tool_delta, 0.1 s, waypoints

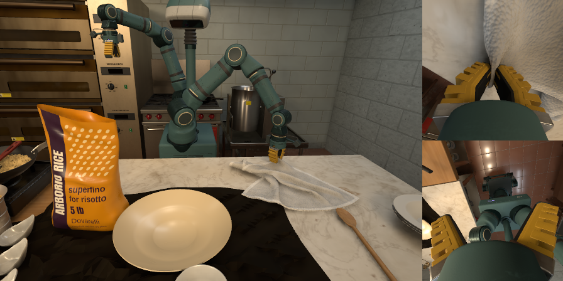R -482 42 1220, 0 100 0, -8 0 100, 87. L 306 464 971, 0 100 1, -74 0 -67, 2. Camera 490, 1 36 93, 100 -2 0

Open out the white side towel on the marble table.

R500500500 L506488468499500499499
